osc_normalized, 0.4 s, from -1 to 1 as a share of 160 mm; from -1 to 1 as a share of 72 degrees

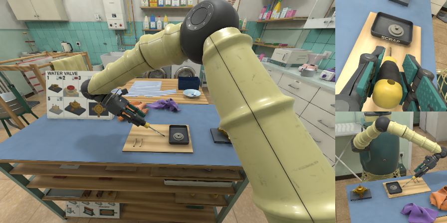R 606 185 121, 4 -77 -64, -100 -5 0, 31. Camera 139 7 475, 83 7 -55, 9 -100 0

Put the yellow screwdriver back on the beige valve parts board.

[-0.005, 0.094, -0.177, -0.001, 0.002, 0.001, 1.00]
